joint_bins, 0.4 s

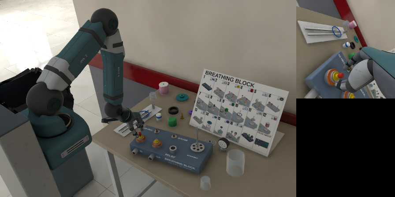R joints 0 56 137 -52 -22, 437 4 103, 7 -23 -97, 95 31 0, 20, tips 15 22 125, 15 71 126, 6 43 74. Torso joints 840. Base. Camera -282 -839 996, 58 61 -54, 66 -74 -12

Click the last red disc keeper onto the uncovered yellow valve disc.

127 104 138 143 128 53 128 128 128 128 128 128 128 128 128 128 128 128 128
